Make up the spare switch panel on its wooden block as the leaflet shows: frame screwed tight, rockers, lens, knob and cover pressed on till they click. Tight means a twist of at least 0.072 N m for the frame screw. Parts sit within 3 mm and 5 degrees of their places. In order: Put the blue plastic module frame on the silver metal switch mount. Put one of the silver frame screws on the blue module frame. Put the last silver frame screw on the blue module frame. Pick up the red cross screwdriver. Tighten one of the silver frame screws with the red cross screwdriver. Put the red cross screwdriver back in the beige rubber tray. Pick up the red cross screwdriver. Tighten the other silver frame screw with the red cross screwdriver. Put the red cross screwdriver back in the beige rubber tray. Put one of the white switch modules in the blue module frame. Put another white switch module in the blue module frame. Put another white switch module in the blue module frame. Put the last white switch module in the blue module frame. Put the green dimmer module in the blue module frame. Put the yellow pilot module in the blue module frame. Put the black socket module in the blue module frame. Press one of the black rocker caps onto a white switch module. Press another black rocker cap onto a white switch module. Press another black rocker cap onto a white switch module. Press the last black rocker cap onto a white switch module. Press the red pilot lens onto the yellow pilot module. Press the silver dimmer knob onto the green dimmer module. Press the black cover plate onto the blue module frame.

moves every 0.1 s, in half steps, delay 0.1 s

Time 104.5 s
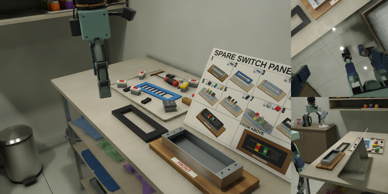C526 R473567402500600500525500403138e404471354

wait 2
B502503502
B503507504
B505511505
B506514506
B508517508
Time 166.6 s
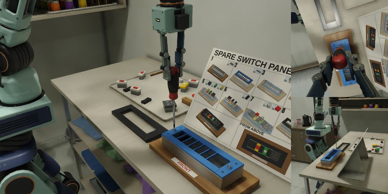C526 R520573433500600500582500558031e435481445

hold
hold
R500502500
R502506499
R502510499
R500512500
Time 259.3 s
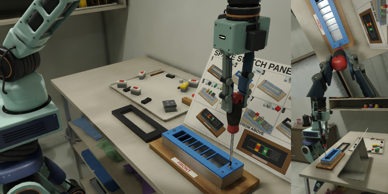C526 R551575386500600500590500544031e468503418

hold
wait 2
R500502500
R500504500500508500500
R501506502500548500500
R503506503501592502500
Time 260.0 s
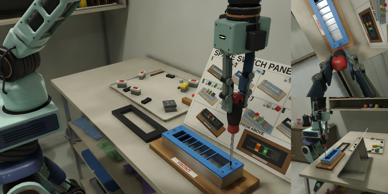C526 R551575386500600500593500538031e469503418

R505506503501612502500
R505506503501616502500
R505506503500616500500
R505506503500612500500
R504506501500570500500
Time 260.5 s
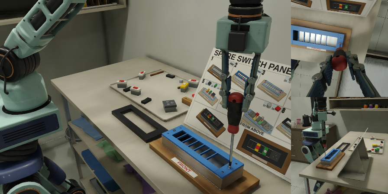C526 R552575386500600499580500440031e471504421

R503506501502524499500
hold
R503506501502502499500
hold
hold
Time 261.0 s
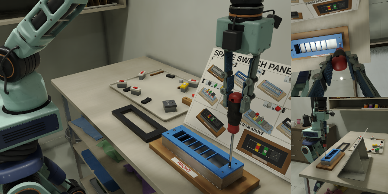C526 R552575386500600499566500424031e472505422

R503498501502478499500
R503490501502454499500
R503488501500428500500
R503492501500408500500
R505496503500398500500
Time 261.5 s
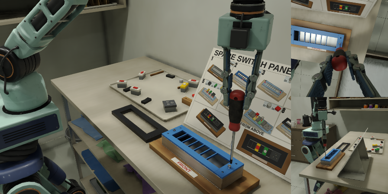C526 R553573387499600500590500457031e472505421

R504498501499396498500
R504496501499402498500
R504496501500416500500
R503498501500448500500
hold
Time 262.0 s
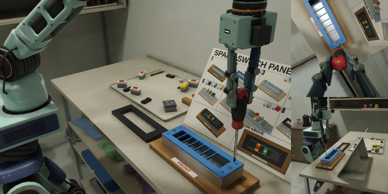C526 R554573387500600500591501540031e471506417

R498498501500496500500
hold
hold
hold
R495498497
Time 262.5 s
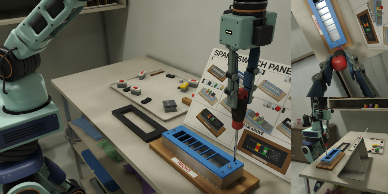C526 R554573387500600500590500544031e471506417

R492500496
R490500495
R490502495
R490502495
hold
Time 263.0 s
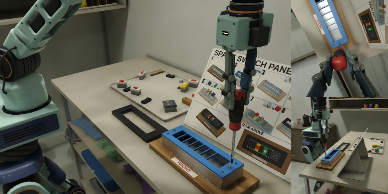C526 R552573386500600500590500544031e470504417

hold
R500502500
R500506500
R500508500
R500510500
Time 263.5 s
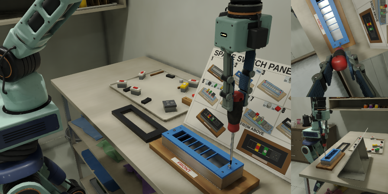C526 R551574386500600500590500544031e469504417

R500512500
R500510500
R500500500
hold
hold
